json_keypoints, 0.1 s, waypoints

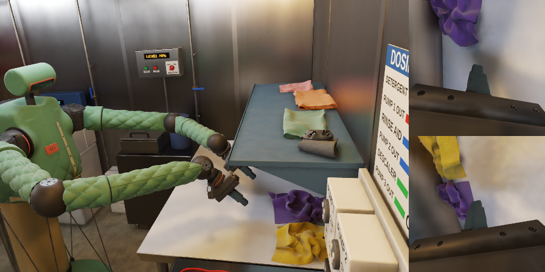R 1079 -149 979, 71 12 -70, -69 -11 -72, 0. L 1079 66 977, 71 0 -70, -70 0 -71, 0. Base. Camera 1286 -1214 1646, -29 89 -34, 96 28 -8
{"right": {"points": [994.5, -163.6, 1062.4, 1086.2, -147.6, 986.0, 1072.5, -149.9, 971.7]}, "left": {"points": [993.2, 65.8, 1061.0, 1072.0, 65.7, 970.0, 1086.0, 65.7, 984.3]}, "base": [0.0, 0.0, 0.000]}

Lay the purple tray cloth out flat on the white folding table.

{"right": {"points": [1000.0, -163.9, 1061.8, 1092.2, -148.0, 986.0, 1078.5, -150.3, 971.5]}, "left": {"points": [998.7, 65.2, 1061.5, 1077.9, 65.1, 970.9, 1091.8, 65.0, 985.2]}, "base": [-0.7, 0.0, 0.000]}
